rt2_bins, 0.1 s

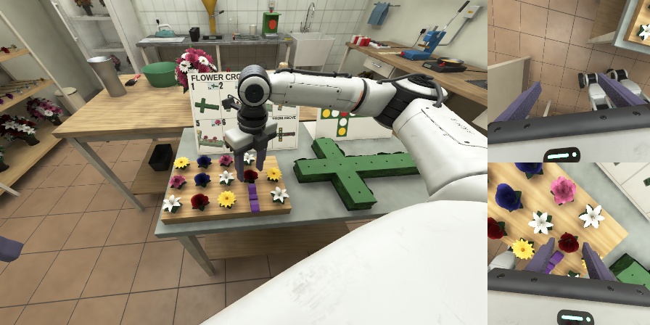R 428 -196 45, 0 0 -100, 17 -99 0, 62. L 352 309 175, 0 0 -100, 0 -100 0, 128. Base. Head -26 46. Camera 142 -35 431, 62 -30 -73, -44 -90 0

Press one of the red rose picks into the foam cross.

0 128 128 124 128 128 128 131 128 128 128 128 128 128 0 128 128 128 128 128
